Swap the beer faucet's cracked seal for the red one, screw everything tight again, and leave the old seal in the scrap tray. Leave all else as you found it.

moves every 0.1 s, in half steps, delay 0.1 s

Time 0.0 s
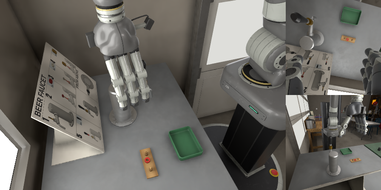C545 R481594361500600500541500409152t500408676i530590678m500590678r470590678e574502386

hold
Ri500503499r500503499
Ri500513494r500513494
Ri500520490r500520490
Ri500528483r500528483
Ri500521485r500521485
Ri500511491r500511491
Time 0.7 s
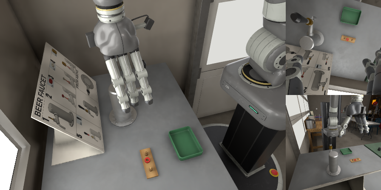C545 R481594361500600500541500409152t500407676i530619662m500590678r470619662e574502386

Ri500505496r500505496
hold
hold
Ri500505496r500505496
hold
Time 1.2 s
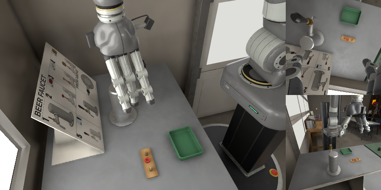C545 R481594361500600500541500409152t500407676i530622659m500590678r470622659e574502386

Re503500488
hold
Re503500488
hold
Re503500488
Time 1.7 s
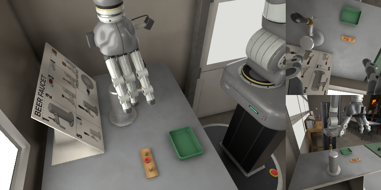C545 R481594361500600500541500409152t500407676i530625657m500590678r470625657e575502384

hold
Re504502486
hold
Re503500488
hold
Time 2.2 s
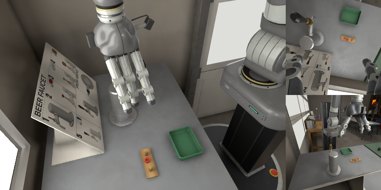C545 R481594361500600500541500409152t500407676i530625657m500590678r470625657e576502380

Re502502485
hold
Re503502483
hold
Re503502483
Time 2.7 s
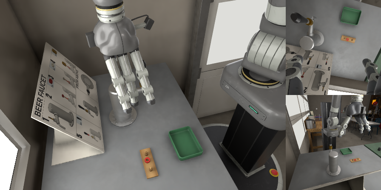C545 R481594361500600500541500409152t500407676i530625657m500590678r470625657e576503377

R501500503500510500500t500508500m500492500
R503500507500528500500t500512500m500488500
R503498514500550500500t500511500m500489500
R506496517500572500500t500509499m500490499
R508498519500588500500t500507499m500489499e511498497
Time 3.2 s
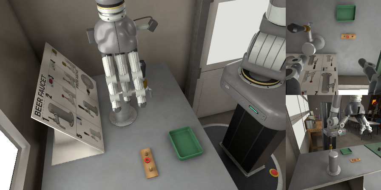C545 R482594363500600500505500400132t500420676i530625657m500576678r470625657e578503376

R508498521500598500500t500507500m500489500
R508496521500600500500t500507500m500488500
R507496523500600500500t500507500m500488500
R507496523500600500500t500508500m500488500
R508498521500600500500t500508499m500488500
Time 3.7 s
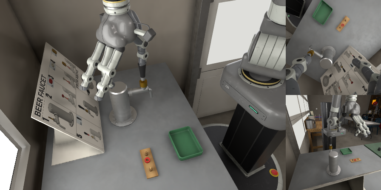C545 R484593369500600500421500438104t500431676i530625657m500558678r470625657e580502377

R509498524500602500500t500508499m500488500
R509496524500602500500t500509500m500488500e511498502
R508496521500600500500t500509500m500488500e510498499
R509498520500600500500t500510500m500488500e510498503
R509498524500600500500t500510500m500488500e510498506
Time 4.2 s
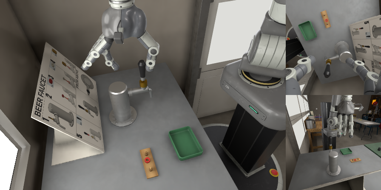C545 R486592375500600500402500521077t500441676i530625657m500541678r470625657e583501378

R509498524500600500500t500510500m500495500e510498503
R508498521500600500500t500512500m500495500e508498502
R507500520500602500500t500512500m500497500e507498500
R507504523500602500500t500512500e506500494
R507506523500602500500t500512500e505502484
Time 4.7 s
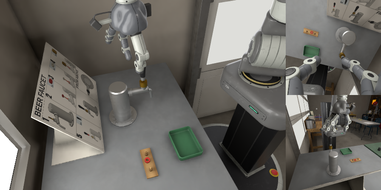C545 R489592382500600500472500596050t500458676i530625657m500531678r470625657e585501379

R508506521500604500500t500506499i500498501m500489498r500498501e504504470
R510506522500606500500t500502500i500500499m500499500r500500499e502508450
R509506524500606500500t500505499i500501500m500495499r500501500
R509506524500604500500t500503500m500505501
R507506523500606500500i500501500
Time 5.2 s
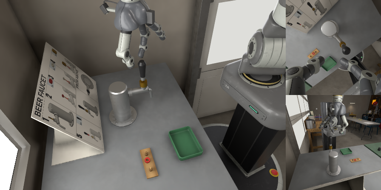C545 R491594388500600500567500574037t500466675i530625657m500527677r470625657e585504363

R507506523501606498500
R507506523501606498500e467546415
R509506524500604500500e464550425
R511506525500604500500e458554426
R508506521500600500500e453558435
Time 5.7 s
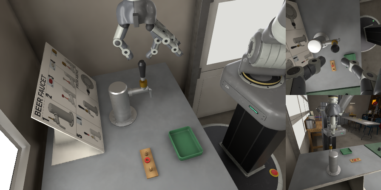C545 R493595394500600500600500492040t500467676i530625657m500530678r470624657e578514344

R505506519501592498500e453556446
R506506517501574498500
R504504512500552500500
R503502507500528500500
hold
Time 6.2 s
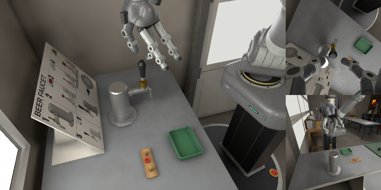C545 R495596398500600500569500428040t500467676i530625657m500530678r470624657e566529330

R501500503500500500500
hold
R500500500t500502500m500499500
R498506499m500495499r500499501
R498512499t500501500m500499500r500501500
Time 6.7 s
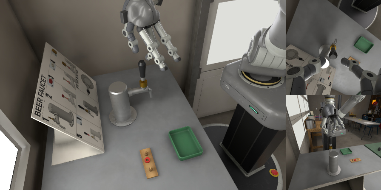C545 R495597398500600500569500428037t500468675i530625657m500529678r470624657e566529330

R498520499
R498526499
R498530499
R498532499
R498532499
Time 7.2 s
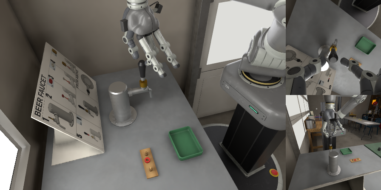C545 R494604398500600500569500428037t500469675i530625657m500529678r470623658e563533328

R501528498
R502522501
R500516500
Re501498503
R500502500
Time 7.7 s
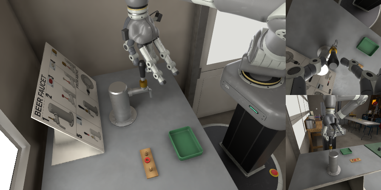C545 R494610398500600500569500428037t500469675i530625657m500529678r470623658e562535326

hold
hold
Rt500502500m500498500
R500500500t500510500m500489500
Rt500503499i500499501m500494498r500501499
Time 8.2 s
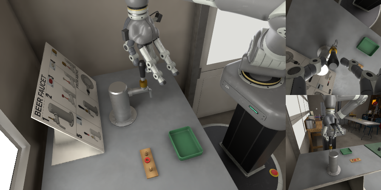C545 R494610398500600500569500428032t500471675i530625657m500526678r470623658e562534326

R500500500500498500500t500514496i500497503m500477492r500498501
R500500500500496500500t500503499i500499500m500494498r500501499
R500498500500492500500t500516495i500498502m500476491r500500499
R500498500500478500500t500527488i500494504m500460479r500499501
R500498500500458500500t500533484i500492506m500452471r500495504
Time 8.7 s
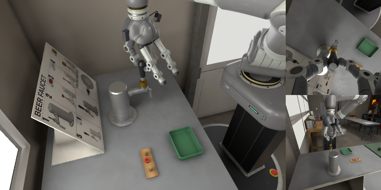C545 R494610398500600500573500432022t500475675i530623659m500520677r470619662e563534327

R500498500500426500500i500490508r500494505
R500498500500402500500i500494504r500493505e542428562
R500498500500392500500i500498502r500494504
R500498500500390500500
R500496500500392500500
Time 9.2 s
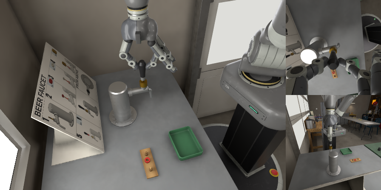C545 R494610398501600500599499517020t500477674i530608670m500520677r470606672e573516344

R500496500499392502500i500499500r500502498e538442593
R500498500499392502500
R500496500500394500500i500496502
R498496499500394500500i500494503r500505497
R498496499499392502500i500493504
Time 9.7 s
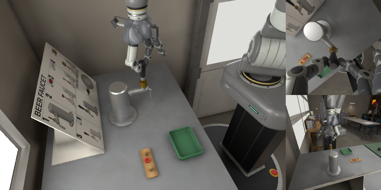C545 R494610398501600501536499593020t500477674i530604672m500520677r470603674e581503369

R498496499499392502500
R498496499500394500500i500495502
R498496499500396500500
R498496499500398500500
R498496499500400500500i500497501
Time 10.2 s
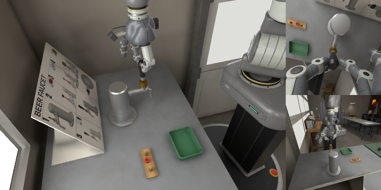C545 R494610398500600501439499579020t500477674i530597675m500520677r470608671e583500383

R498496499498400499500
R498496499498402499500
R498496499500402500500
R498496499500402500500
R498496499500402500500
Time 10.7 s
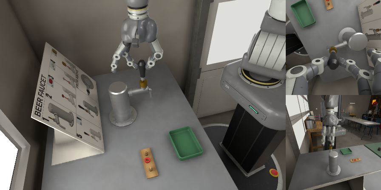C545 R494610398500600500400500496020t500476674i530595676m500520677r470608671e584500386

R498496499500402500500
R499496497500402500500
R499496497501404498500
R498496499501404498500
R498496499500402500500
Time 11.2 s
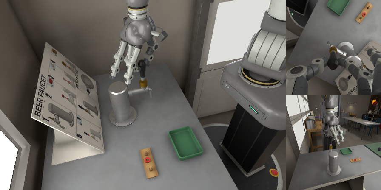C545 R494610398500600500437500422020t500476674i530595676m500520677r470608671e584500387

R499494497500402500500
R499494497500402500500
R498494499500402500500
R498494499500402500500
R498494499502404501500
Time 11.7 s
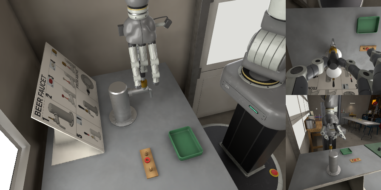C545 R494610398500600499535499406020t500477674i530595676m500520677r470608671e584500388

R498494499502404501500
R498494499500418500500
R498494499500456500500
hold
R499494497502500501500
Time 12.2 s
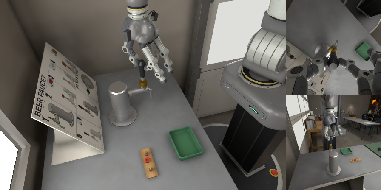C545 R494610398500600500580499441020t500477674i530595676m500520677r470608671e584500389

hold
hold
Rt500520492m500469486
R498494499500504500500t500503499m500494499
R498496499500506500500t500499500m500501500
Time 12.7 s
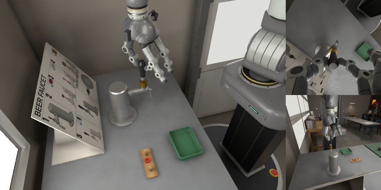C545 R494609398501600500580500440022t500476675i530595676m500521677r470608671e584500389

R498496499500510500500t500498500m500502500
R500498500500528500500t500497499m500502499
R500500500500552500500t500497499m500502499
R500500500500574500500
R500500500500590500500t500499500i500502499m500502500r500501499e501502494
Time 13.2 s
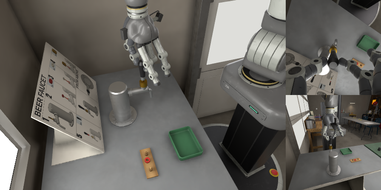C545 R494609398500600500553500415029t500472674i530595676m500524677r470608671e584500389

R502500501500598500500t500499501i500515492m500503501r500508494
R501500498500598500500t500498501i500520489m500503501r500511492
R500500500500598500500t500498501i500520488m500503501r500511492
R500500500500598500500i500516489r500506495
R500500500500598500500i500510492r500505495
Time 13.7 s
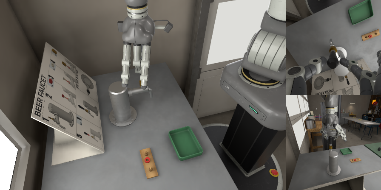C545 R494609398500600500463500407034t500470675i530618663m500528678r470617664e584500388

R500500500499596502500t500499501i500506495m500501500r500507494
R500500500499596502500i500503497r500508493e501500491
R502500501500598500500
R500500500500598500500i500501499
R499500502500598500500
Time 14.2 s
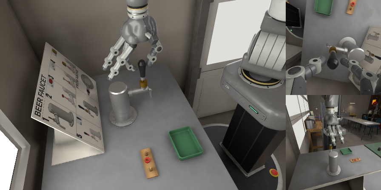C545 R494609398500600500403500475036t500469676i530624657m500529678r470624657e584500386

R501500503500596500500
R501500498499596502500
R500500500499598502500
R502500501498598499500
R500500500500596500500
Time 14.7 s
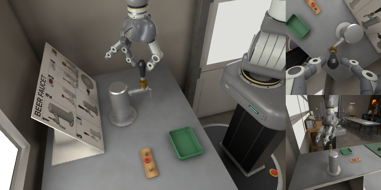C545 R494609398500600500417500556036t500469676i530625657m500529678r470625657e584500385

R500500500500596500500e499502483
R502500501500600500500
R501500498500602500500
R500500500500604500500e496504465
R500500500500608500500
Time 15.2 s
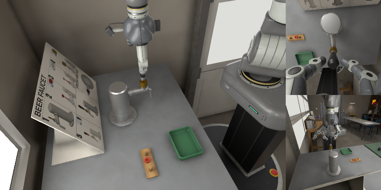C545 R494609398500600500509500600036t500469676i530625657m500529678r470625657e583501378

R500502500500608500500
R500502500500606500500
R502500501500606500500
R501500498500606500500
R501500498500606500500
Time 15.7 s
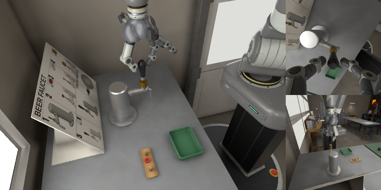C545 R494609398500600500590500543036t500469676i530625657m500529678r470625657e578508356

R500500500500606500500
R499502502500606500500e462562416
R500502500501606498500
R500500500501606498500e456570429
R498500499500590500500
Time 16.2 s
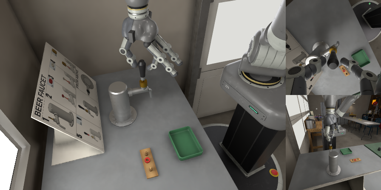C545 R494609398500600501583500444036t500469676i530625657m500529678r470625657e567526332

R500502500500546500500
R501502503498512499500
hold
hold
Rt500507500m500493500
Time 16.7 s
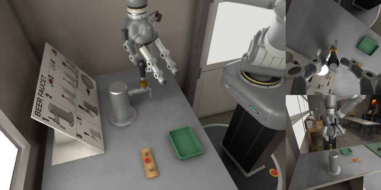C545 R494609398501600500569499428036t500469676i530625657m500529678r470625657e564530329

Rt500504499m500495499r500500501
R500498500500498500500t500515496i500495504m500479493r500495504
Rt500505500i500500499m500495500r500499500
R500500500502496501500t500502500i500501500m500497500
R500500500500492500500t500515494i500498502m500478491r500502498
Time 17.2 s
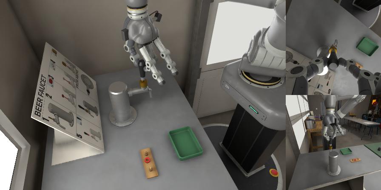C545 R494609398500600500571500429024t500475676i530623658m500522678r470619662e565530329

R500500500500478500500t500527487i500495504m500459478r500499501
R500500500500456500500t500533483i500492506m500454472r500496504
R502498501500428500500t500531484i500492506r500494504e534446548
R502498501500404500500t500533484i500492506m500453472r500494505
R502496501499394502500i500492505r500492505
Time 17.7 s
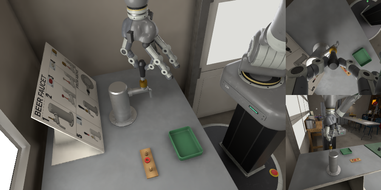C545 R494610398501600500597499476020t500477675i530614665m500520677r470612667e571519340

R500496500499392502500i500492505r500492505
R500496500500392500500t500532484i500492505r500493504e538442593
R500496500500392500500i500492504r500493504
R500496500499392502500i500492504r500494503
R500496500499392502500i500493504r500495503
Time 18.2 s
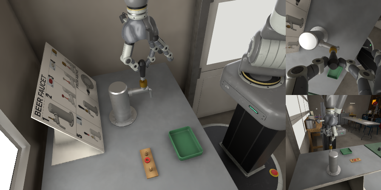C545 R494610398501600500577499564020t500477675i530602672m500520677r470602673e578507359

R500496500499392502500
R499496502499394502500i500495503r500497501
R499496502500394500500r500499500
R498496499500396500500
R498496499500400500500r500497501
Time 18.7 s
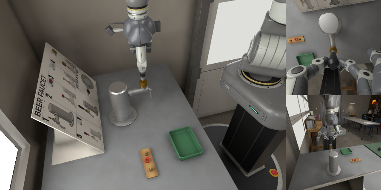C545 R494609398500600501485499599020t500477675i530595676m500520677r470597675e583501379

R498496499499402502500
R498496499498402499500
R498496499498402499500
R498496499500402500500
R498496499500402500500
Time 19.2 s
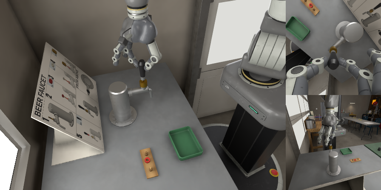C545 R494609398500600500411500545020t500477675i530595676m500520677r470595676e584500385

R498496499500402500500
R498496499500402500500
R498494499500402500500
R498494499500402500500
R499494497500402500500
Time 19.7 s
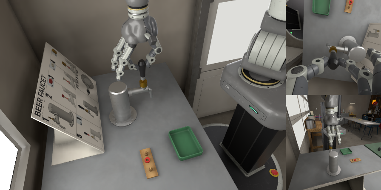C545 R494609398499600500416499446020t500477675i530595676m500520677r470595676e584500388

R499494497501402498500
R499494497501402498500
R499494497500402500500
R501494498500402500500
R501494498500402500500
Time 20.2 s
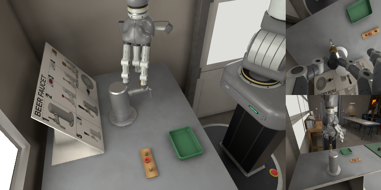C545 R494609398500600500494500400020t500477675i530595676m500520677r470595676e584500389

R501494498500402500500
R501494498502402501500
R501494498502402501500
R501494498500412500500
R500494500500448500500
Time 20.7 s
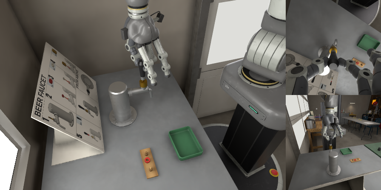C545 R494609398500600500570500429020t500477675i530595676m500520677r470594676e584500389

hold
hold
Rt500531485m500454473
Rt500515494m500476490
Rt500499500m500499500
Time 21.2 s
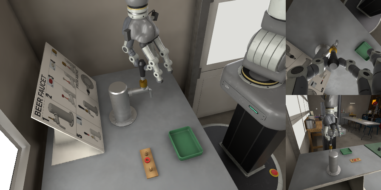C545 R494609398500600499580499440020t500477675i530595676m500520677r470594676e584500389

R501494498502504501500t500498500m500501500
R500496500502508501500t500498500m500502500
R500498500500528500500t500497499m500503499
R500500500500550500500
R500500500500572500500t500498500m500502500
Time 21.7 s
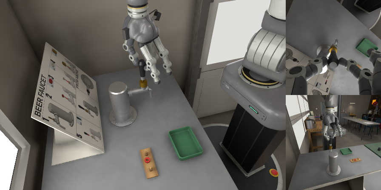C545 R494608398500600500570500428028t500473675i530595676m500524677r470594676e585500389

R500500500500590500500i500510495m500503501r500510495
R500500500500598500500t500498501i500519490m500503501r500517491e497500489
R500500500500598500500t500498501i500520488m500503501r500517490
R501500498498600499500i500515490r500516489
R502500501498598499500i500510492r500514489
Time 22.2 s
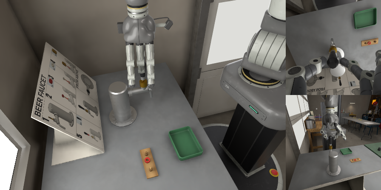C545 R494609398500600500481500402034t500470676i530615665m500528678r470613666e584500388

R499500502500598500500t500499500i500509493m500501500
R500500500500598500500r500507495
R500500500500598500500i500505496
R500500500500596500500
R500500500500596500500
